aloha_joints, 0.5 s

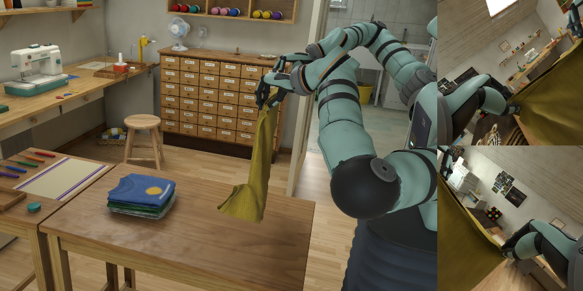R joints 112 83 -83 133 75 -60 99, 463 -120 432, 36 28 -89, 88 23 42, 0, tips 8 32 105, 16 39 104, 2 44 106. L joints 72 70 -33 132 85 -89 93, 462 128 432, 36 -27 -89, -88 21 -42, 0, tips 13 -30 105, 19 -41 105, 6 -41 107. Torso joints 290. Base. Camera 326 972 689, 25 -88 -40, -95 -30 5
[1.265, 1.213, -0.574, 2.305, 1.483, -1.556, 1.627, 0.00, 0.013, -0.030, 0.105, 0.019, -0.041, 0.105, 0.006, -0.041, 0.107, 1.958, 1.448, -1.443, 2.318, 1.312, -1.040, 1.719, 0.00, 0.008, 0.032, 0.105, 0.016, 0.039, 0.104, 0.002, 0.044, 0.106, 0.290, 0.000, 0.000, 0.000]

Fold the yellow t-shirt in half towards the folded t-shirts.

[1.351, 1.197, -0.586, 2.233, 1.549, -1.588, 1.596, 0.00, 0.014, -0.048, 0.098, 0.016, -0.031, 0.101, 0.004, -0.033, 0.102, 2.008, 1.432, -1.427, 2.244, 1.421, -1.046, 1.638, 0.00, 0.015, 0.052, 0.097, 0.016, 0.028, 0.099, 0.004, 0.036, 0.102, 0.290, 0.000, 0.000, 0.000]
